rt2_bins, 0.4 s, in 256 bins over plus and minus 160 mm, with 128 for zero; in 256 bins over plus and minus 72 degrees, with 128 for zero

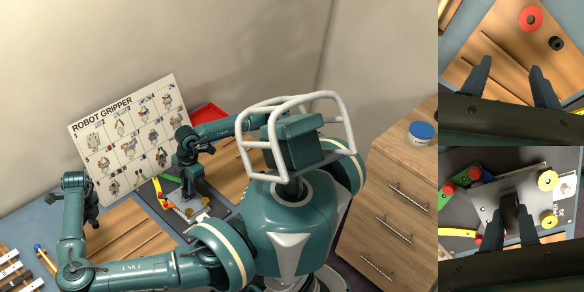R 423 -4 78, -10 7 -99, -99 0 11, 19. L 479 337 108, 0 0 -100, 51 -86 0, 52. Base. Camera -429 694 1386, 51 -49 -71, -67 -74 3

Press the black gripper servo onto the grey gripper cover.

0 127 129 123 123 119 128 232 128 128 128 128 128 128 134 128 128 128
